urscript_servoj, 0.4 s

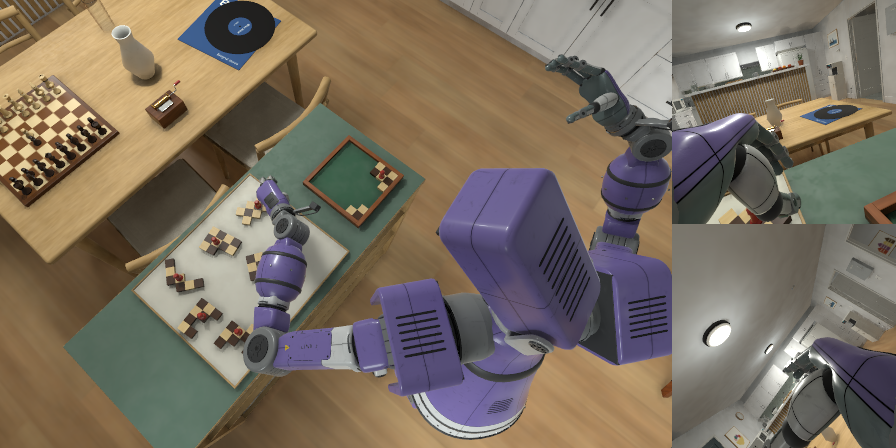R joints 39 42 17 120 -74 50 -120, 414 -200 546, 0 99 16, 97 -4 24, 96, tips 15 -12 123, 21 106 124, 4 106 125, -13 107 122. L joints 13 58 -13 107 5 -45 85, 512 399 108, 50 -11 -86, -74 -57 -36, 30, tips 15 -24 124, 24 -69 126, 7 -69 125, -10 -40 66. Torso joints 516. Base. Camera 5 338 1134, 34 -8 -94, -18 -98 2
servoj([0.6842, 0.7345, 0.2918, 2.0936, -1.2960, 0.8698, -2.0866]) # right
rq_move(0) # right
set_thumb([0.015, -0.012, 0.123]) # right
set_index([0.021, 0.106, 0.124]) # right
set_middle([0.004, 0.106, 0.125]) # right
set_ring([-0.013, 0.107, 0.122]) # right
servoj([0.2275, 1.0089, -0.2270, 1.8625, 0.0871, -0.7823, 1.4890]) # left
rq_move(176) # left
set_thumb([0.015, -0.024, 0.124]) # left
set_index([0.024, -0.069, 0.126]) # left
set_middle([0.007, -0.069, 0.125]) # left
set_ring([-0.010, -0.040, 0.066]) # left
set_torso([0.516])
set_base([0.000, 0.000, 0.0000])

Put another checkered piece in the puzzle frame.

servoj([0.1445, 1.0904, -0.1779, 1.6441, 0.1642, -0.4692, 1.4616]) # left
set_base([0.000, 0.000, -0.0002])
